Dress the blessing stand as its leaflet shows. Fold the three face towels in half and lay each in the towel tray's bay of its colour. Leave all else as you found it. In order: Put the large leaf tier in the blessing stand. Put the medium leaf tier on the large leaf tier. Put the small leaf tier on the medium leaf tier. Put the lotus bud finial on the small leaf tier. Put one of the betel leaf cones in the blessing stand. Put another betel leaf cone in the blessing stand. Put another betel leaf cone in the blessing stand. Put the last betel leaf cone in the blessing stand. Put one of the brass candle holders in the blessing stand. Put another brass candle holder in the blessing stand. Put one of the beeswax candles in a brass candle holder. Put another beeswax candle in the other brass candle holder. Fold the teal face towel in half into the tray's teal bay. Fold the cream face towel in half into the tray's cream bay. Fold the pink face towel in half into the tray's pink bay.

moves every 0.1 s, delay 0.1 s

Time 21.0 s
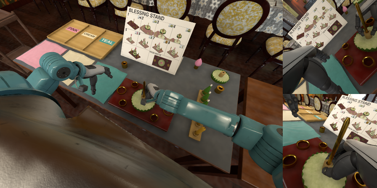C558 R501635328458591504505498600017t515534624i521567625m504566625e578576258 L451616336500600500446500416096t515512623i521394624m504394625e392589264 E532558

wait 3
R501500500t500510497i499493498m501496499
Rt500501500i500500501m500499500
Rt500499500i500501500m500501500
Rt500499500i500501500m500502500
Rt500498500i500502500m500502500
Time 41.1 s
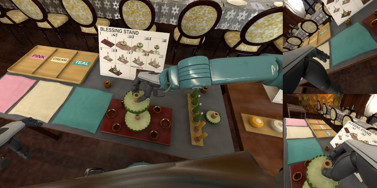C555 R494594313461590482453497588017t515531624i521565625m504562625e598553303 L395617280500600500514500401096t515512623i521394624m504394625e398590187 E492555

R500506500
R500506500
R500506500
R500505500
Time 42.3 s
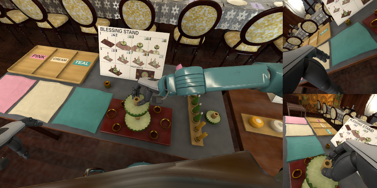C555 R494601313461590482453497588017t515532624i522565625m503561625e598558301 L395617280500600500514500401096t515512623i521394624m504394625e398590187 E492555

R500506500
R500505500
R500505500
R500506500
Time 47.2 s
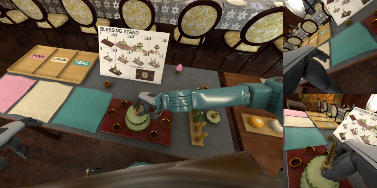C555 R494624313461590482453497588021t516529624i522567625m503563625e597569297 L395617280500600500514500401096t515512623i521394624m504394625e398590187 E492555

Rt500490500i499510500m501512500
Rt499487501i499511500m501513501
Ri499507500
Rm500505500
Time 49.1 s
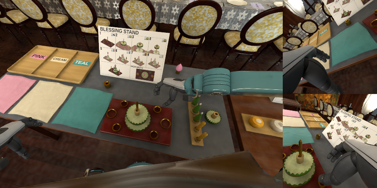C555 R521609320464592484455498589049t515515625i521579625m504579625e616551286 L395617280500600500514500401096t515512623i521394624m504394625e398590187 E492555

R546501497501503496500
R546500497501503496500
R546500497501503495500
R546501498501503495500
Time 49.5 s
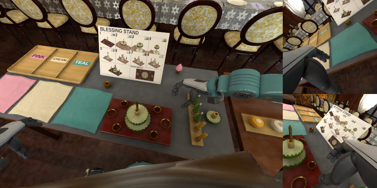C555 R541609319468594487459499591049t515515625i521579625m504579625e627545270 L395617280500600500514500401096t515512623i521394624m504394625e398590187 E492555

R546501497501503496500
R546501497501503496500
R546500497501502496500
R546501498501502495500
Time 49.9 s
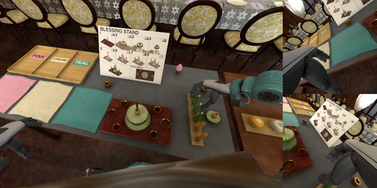C555 R561609318474596490463499593049t515515625i521579625m504579625e632539255 L395617280500600500514500401096t515512623i521394624m504394625e398590187 E492555

R547501498501503495500e503492470
R546502497501503496500
R544506497502503495500
R541511497501503494500
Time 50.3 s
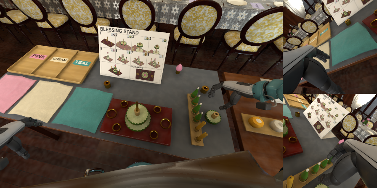C555 R581610317479598493467500594049t515515625i521579625m504579625e633535242 L395617280500600500514500401096t515512623i521394624m504394625e398590187 E492555

R527512498501503496500
R513510499
R505508500
R503508500
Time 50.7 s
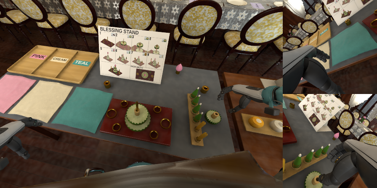C555 R591614316483598495470500595049t515515625i521579625m504579625e633533238 L395617280500600500514500401096t515512623i521394624m504394625e398590187 E492555

R503508500
R504508500
R504508500
R505508500e500497505
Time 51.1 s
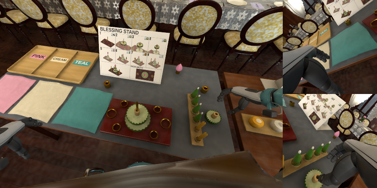C555 R592618317483598495470500595049t515515625i521579625m504579625e633534240 L395617280500600500514500401096t515512623i521394624m504394625e398590187 E492555

R505508499e499488512
R503509500e498485519
R502521500e499498519
R501536500e500514519
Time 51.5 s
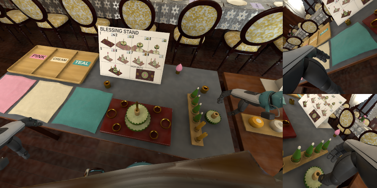C555 R594622317484599495470500595049t515515625i521579625m504579625e632530244 L395617280500600500514500401096t515512623i521394624m504394625e398590187 E492555

R501542500
R501539500
R501529500
R500520500500500500500
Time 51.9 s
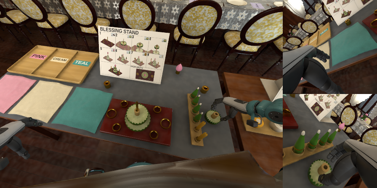C555 R594638316483598495469500595049t515515625i521579625m504579625e632538252 L395617280500600500514500401096t515512623i521394624m504394625e398590187 E492555

R500510500
hold
hold
hold
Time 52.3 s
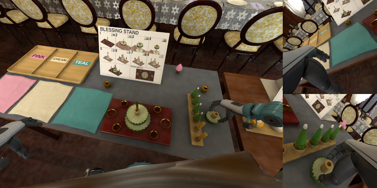C555 R594642316483598494469500595049t515515625i521579625m504579625e632541255 L395617280500600500514500401096t515512623i521394624m504394625e398590187 E492555

Rt500505500i500495500m500495500
Rt500506500
Ri500495500m500495500
Rt500505500i500495500m500495500
Rt500504500i500495500m500495500
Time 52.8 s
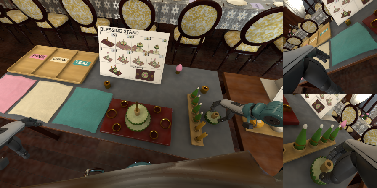C555 R594642316483598494469500595039t515520625i521574626m504574625e632541254 L395617280500600500514500401096t515512623i521394624m504394625e398590187 E492555

Rt500505500i500495500m500495500
Rt500505500i500494500m500495500
Rt500505500i500494500m500495500
Rt500505500i500494500m500494500
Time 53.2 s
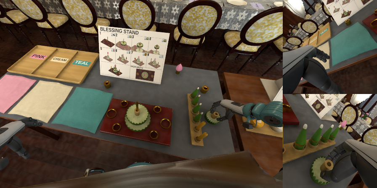C555 R594642316483598494469500595027t515526625i521567626m504567626e632541254 L395617280500600500514500401096t515512623i521394624m504394625e398590187 E492555

Rt500506500i500500499m500494500
Rt500501500i500501500m500494500
Rm500497500
R500501500t500509497i500493498m500497498
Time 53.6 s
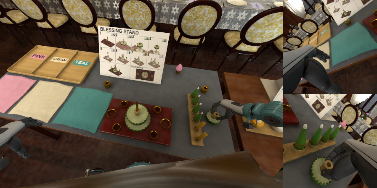C555 R594642316483598495469500595021t515528625i521566626m504562626e632541254 L395617280500600500514500401096t515512623i521394624m504394625e398590187 E492555

Rt501518495i499488497m501496497
Rt501516495
R500500500t501518495i499489497m501495498
hold
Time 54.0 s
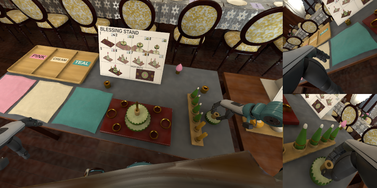C555 R594642316483598495469500595018t515530624i521564625m504562625e632541255 L395617280500600500514500401096t515512623i521394624m504394625e398590187 E492555

Rm500494498
hold
hold
hold
hold
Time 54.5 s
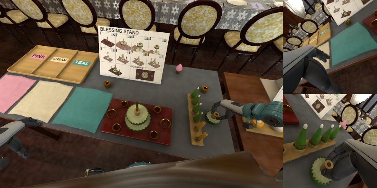C555 R594642316483598495469500595018t515530625i521564625m504562625e632541254 L395617280500600500514500401096t515512623i521394624m504394625e398590187 E492555

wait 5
Re499498501
Re499498501
R500495500e500492504 Le500500500
R500488500e500485503 Le500500500
R500478499e499475503 Le500500501
R500468500e499463504
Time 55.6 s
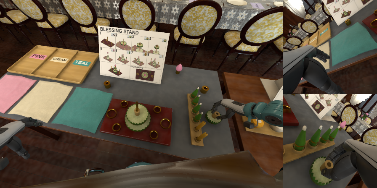C555 R594640316483598495469500595017t515530624i521564625m504562625e632539254 L395617280500600500514500401096t515512623i521394624m504394625e398590187 E492555

R499459500t502519494i499487496e496455504
R498456500t502521493i499486496m501493497
R498455500t502523492i499484495m501492497
R498455500e483447506
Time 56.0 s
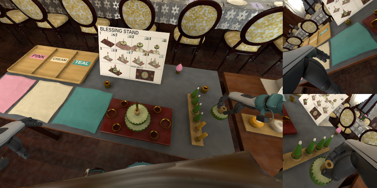C555 R594624316484599495470500595017t515531624i521564625m504562625e630522255 L395617280500600500514500401096t515512623i521394624m504394625e398590187 E492555

R492457500
R483460499499499500500m500492496
R473468499500498500500
R465478499500496500500
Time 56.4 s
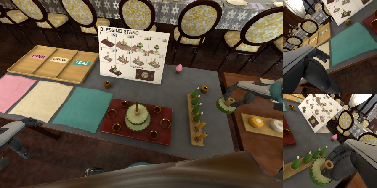C555 R591606316484599495469500595017t515531624i521563626m504562625e623502256 L395617280500600500514500401096t515512623i521394624m504394625e398590187 E492555

R459485499500495501500
R457490499500496501500
R456491500500496500500e510521503
R456491500500496500500e508523511
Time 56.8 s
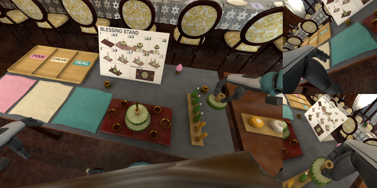C555 R574599316484598494464500593017t515531624i521563626m503562625e623503254 L395617280500600500514500401096t515512623i521394624m504394625e398590187 E492555

R456492499500496501500e507527515
R457493499500496501500e508533518
R460493500500496500500e503527524
R467493502500497500500e495510527
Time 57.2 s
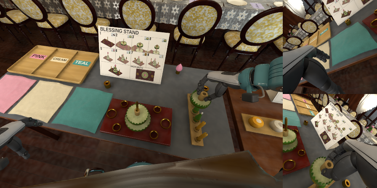C555 R556595316484598492458501591017t515531624i521563626m503561625e627514260 L395617280500600500514500401096t515512623i521394624m504394625e398590187 E492555

R481496502
R493498501501499501500
hold
hold
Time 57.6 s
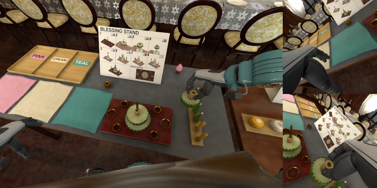C555 R547594316485599492456501590017t515531624i521563626m503561625e625517268 L395617280500600500514500401096t515512623i521394624m504394625e398590187 E492555

hold
hold
R499500504
R497500508
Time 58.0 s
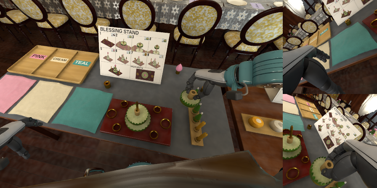C555 R547594316484598492456500590017t515531624i521563626m503561625e625517268 L395617280500600500514500401096t515512623i521394624m504394625e398590187 E492555

R495499513
R493499517500500499500
R493499518
R493500517501500500500
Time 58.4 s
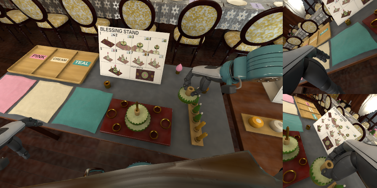C555 R545594321485599492456500590017t515531624i521563626m503561625e621513273 L395617280500600500514500401096t515512623i521394624m504394625e398590187 E492555

R495500513501500500500
R497500508
R499500504
hold
